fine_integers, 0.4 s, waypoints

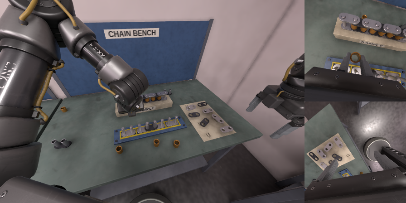R 449 -331 231, 0 0 -100, -98 -18 0, 110. L 485 201 134, 49 23 -84, 42 -91 0, 29. Base. Camera 133 18 532, 74 15 -66, 20 -98 0
44856,-33145,23120,-24080,20155,-4,11000,48456,20081,13392,-28286,-6299,-8359,2929,0,0,0

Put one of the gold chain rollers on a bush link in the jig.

44822,-33178,23122,-24073,20146,5,11000,46546,12375,11393,-28096,-5969,-9076,0,3,-2,-3
